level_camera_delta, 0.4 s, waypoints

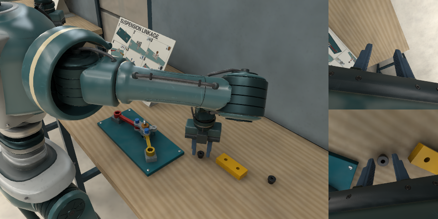R 123 661 665, 0 100 0, 98 -1 -22, 36. L -432 409 1011, 0 100 0, -100 0 4, 46. Base. Camera 687, 0 59 81, 100 1 0

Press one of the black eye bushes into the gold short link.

R500500500500500500464 L500500500500500500500 B500500500
